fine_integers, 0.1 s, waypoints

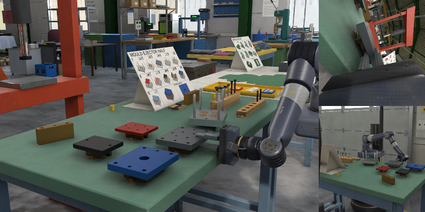R 367 579 888, 100 -3 -1, 1 0 100, 18. Base. Camera -66 1542 1252, 50 -83 -23, -86 -51 -1
36702,57867,88842,12309,11999,11823,1796,0,0,0

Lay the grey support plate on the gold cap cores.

36688,57882,90219,12286,11843,11906,928,7,-65,0
